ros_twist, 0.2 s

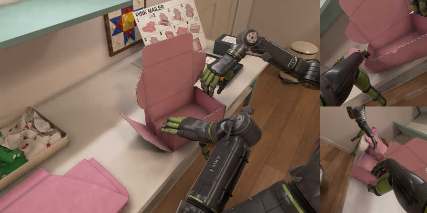R 436 -138 86, 6 25 -97, 20 95 26, 36, tips 15 21 124, 21 72 125, 4 71 124, -13 73 122, -28 74 109. L 386 109 52, 25 1 -97, -97 -2 -25, 96, tips 15 30 112, 21 -124 112, 4 -124 113, -13 -125 110, -29 -119 91. Base. Camera 135 528 596, 50 -58 -64, -76 -65 0

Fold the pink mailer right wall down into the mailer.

right_twist: {linear: {x: 0.000, y: 0.000, z: 0.000}, angular: {x: 0.00, y: 0.00, z: 0.00}}
right_gripper: {position: 0.036}
right_thumb: {thumb_x: 0.000, thumb_y: 0.000, thumb_z: 0.000}
right_index: {index_x: 0.000, index_y: 0.000, index_z: 0.000}
right_middle: {middle_x: 0.000, middle_y: 0.000, middle_z: 0.000}
right_ring: {ring_x: 0.000, ring_y: 0.000, ring_z: 0.000}
right_little: {little_x: 0.000, little_y: 0.000, little_z: 0.000}
left_twist: {linear: {x: 0.021, y: 0.008, z: 0.046}, angular: {x: 0.01, y: -0.12, z: -0.09}}
left_gripper: {position: 0.096}
left_thumb: {thumb_x: 0.000, thumb_y: -0.047, thumb_z: 0.017}
left_index: {index_x: 0.000, index_y: 0.024, index_z: 0.006}
left_middle: {middle_x: 0.004, middle_y: 0.005, middle_z: -0.005}
left_ring: {ring_x: 0.000, ring_y: 0.013, ring_z: 0.012}
left_little: {little_x: 0.000, little_y: 0.012, little_z: 0.012}
cmd_vel: {linear: {x: 0.000, y: 0.000}, angular: {z: 0.00}}
